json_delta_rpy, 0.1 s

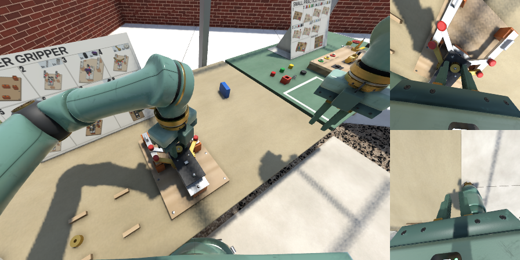R 423 -340 151, 0 0 -100, -76 -65 0, 19. L 390 40 87, 0 0 -100, 78 -63 0, 29. Base. Camera 183 -2 430, 62 -1 -78, -2 -100 0

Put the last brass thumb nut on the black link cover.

{"left": {"position": {"x": 0.3, "y": 0.6, "z": 13.2}}}
